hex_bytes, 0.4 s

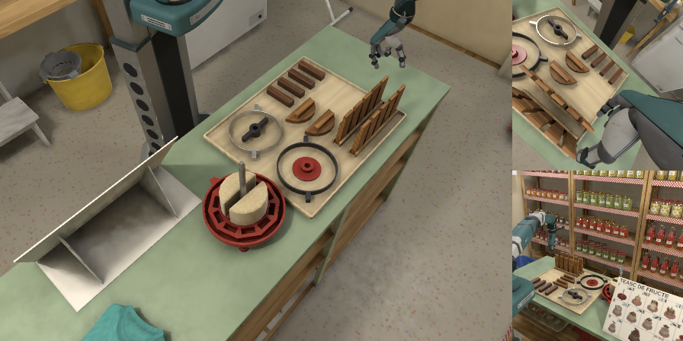R 396 798 927, 36 85 -38, -65 52 55, 46, tips 15 5 124, 15 89 126, 7 43 74. Base. Camera 992, 0 83 56, 100 0 0

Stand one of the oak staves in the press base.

7FB8518928097FC7E3854800800800800800800800800800800800800
